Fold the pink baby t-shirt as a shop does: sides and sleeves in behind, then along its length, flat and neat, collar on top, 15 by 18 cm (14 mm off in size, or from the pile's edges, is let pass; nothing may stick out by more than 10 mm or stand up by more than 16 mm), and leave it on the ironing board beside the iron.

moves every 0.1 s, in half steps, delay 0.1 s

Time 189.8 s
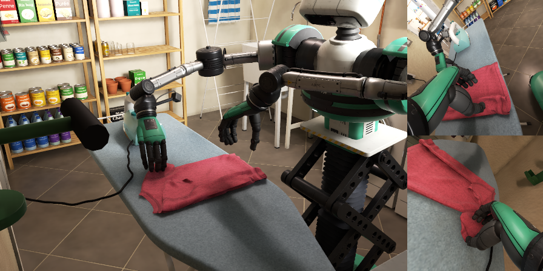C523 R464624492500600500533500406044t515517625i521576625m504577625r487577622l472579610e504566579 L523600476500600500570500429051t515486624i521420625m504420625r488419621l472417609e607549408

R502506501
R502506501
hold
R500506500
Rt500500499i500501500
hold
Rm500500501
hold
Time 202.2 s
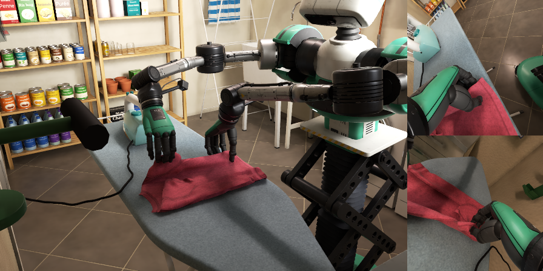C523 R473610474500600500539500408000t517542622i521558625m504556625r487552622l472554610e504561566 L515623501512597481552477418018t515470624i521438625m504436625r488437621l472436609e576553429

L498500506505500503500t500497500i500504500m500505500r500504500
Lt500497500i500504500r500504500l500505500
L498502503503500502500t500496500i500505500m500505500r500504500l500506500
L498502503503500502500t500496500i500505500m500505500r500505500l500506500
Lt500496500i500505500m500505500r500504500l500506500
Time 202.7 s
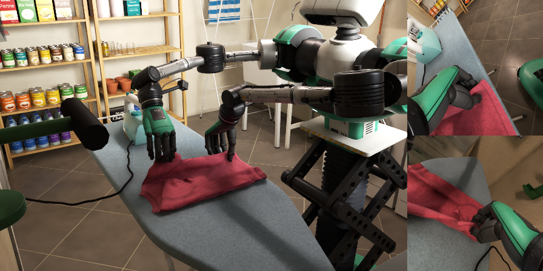C523 R473610474500600500539500408000t517542622i521558625m504556625r487552622l472554610e504561566 L514623502510598484553481417007t515465624i521444626m504443625r488443621l472444610e576554429

L499498502502500501500t500496500i500506500m500505500r500505500l500506500
Lt500495500i500506499m500505500r500505500
Lt500494500i500506499m500506500r500505500
Lt500496499i500503499m500502499r500504500
Lt501486496i499509497m500505497
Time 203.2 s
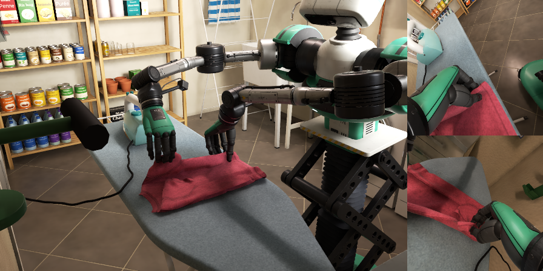C523 R473610474500600500539500408000t517542622i521558625m504556625r487552622l472554610e504561566 L514623503510598485553483417001t515465626i521448626m504449627r488451622l472451610e577555428

Lt502478492i499512495m500507496
Lt502474490i499514494m500508496
hold
hold
Li494512495
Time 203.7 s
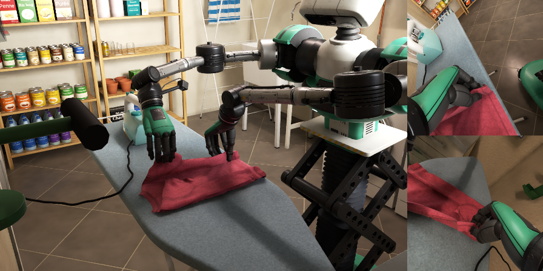C523 R473610474500600500539500408000t517542622i521558625m504556625r487552622l472554610e504561566 L514623502510598485553482417000t515462625i526451625m503450626r488453622l472451610e577555428

L502500501
hold
Li498514494m502507497
hold
hold
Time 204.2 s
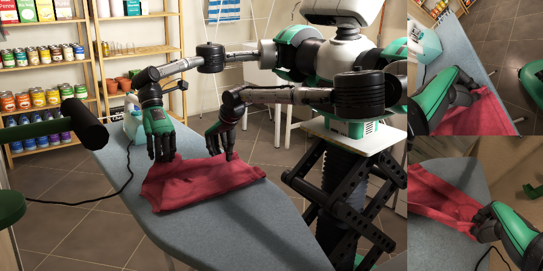C523 R473610474500600500539500408000t517542622i521558625m504556625r487552622l472554610e504561566 L514623503510598485553482417000t514462625i525451625m504449626r488453622l472451610e577555428

Li494511495
Li493510496
hold
Li497513494
hold
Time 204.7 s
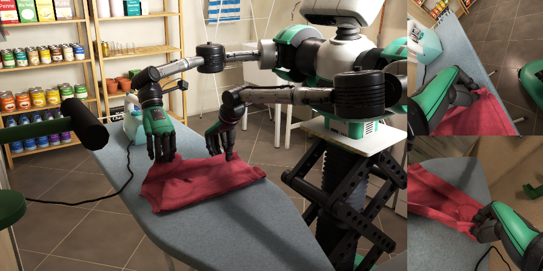C523 R473610474500600500539500408000t517542622i521558625m504556625r487552622l472554610e504561566 L514623503510598485553482417000t512461625i521450625m504449626r488453622l472451610e577555429

hold
hold
L502494497503500502500
R501500498 L503488495508498506500
R502500497500498500500 L503486495511498508500
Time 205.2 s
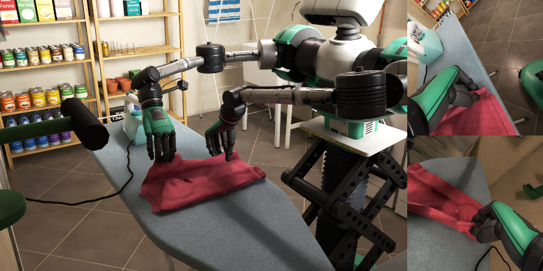C523 R473610474500600500539500408000t517542622i521558625m504556625r487552622l472554610e504561566 L514622502508599487553484417000t511462625i520451625m504448627r488453622l472451610e577555428

R503500495502498501500 L505488496511500508500
R503500495 L505488496511500508500
R503500495 L503490495513500506500
R503500495502500501500 L505492493514500508500
R503500495 L507494493513500509500
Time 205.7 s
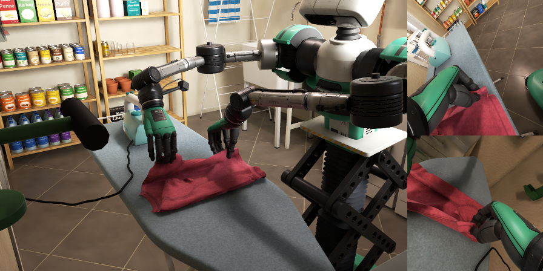C523 R473611472500600501540501408000t517542622i521558625m504556625r487552622l472554610e504561564 L515619501501600498554498416000t511462625i520451625m504448627r488453622l472451610e583557422

R505500493502500501500 L507496493513500509500
R506502492502500501500 L505498493516500509500e527512480
R505502489503500502500 L507498493516500509500e529514479
R506504487503500502500 L509498491516500509500
R508504486505500503500 L509498491517500510500
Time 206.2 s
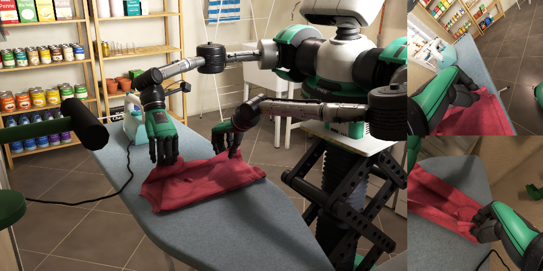C523 R474611470498600503540504408000t517542622i521558625m504556625r487552622l472554610e504560562 L516619500492599511553514417000t511462625i520451625m504448627r488453622l472451610e590561416

R508506486506500502500 L507498490517500510500
R506506487506500502500 L509500491516500509500
R508508489 L507500493515500510500
R507508490503500502500 L507500493515500510500
R507508490505500503500 L507502493514500508500
